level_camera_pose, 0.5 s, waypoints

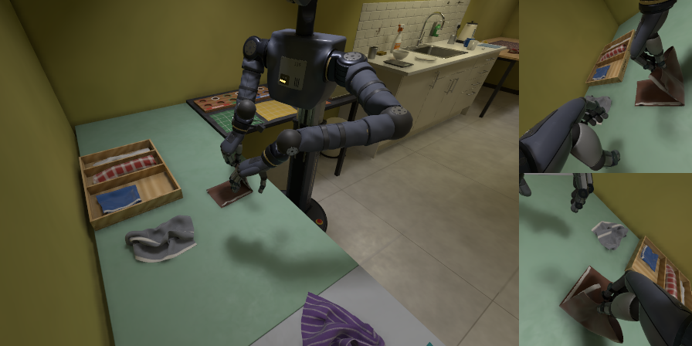R -81 603 838, 15 98 13, -76 20 -62, 0, tips 15 42 126, 23 55 127, 3 50 127, -12 47 121, -28 49 110. L -24 549 632, -7 100 -5, 98 6 -21, 60, tips 15 -9 124, 21 -84 125, 4 -85 125, -12 -85 122, -27 -87 109. Base. Camera 732, 1 61 79, 100 -2 0
R480651460515598513424520438000t500500500i500500500m500500500r500500500l500500500 L494637408493600495598506479060t500500500i500500500m500500500r500500500l500500500 B500500500

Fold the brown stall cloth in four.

R474654455525594521427533440000t502526490i497485494m502491495 Li500501500l500499500
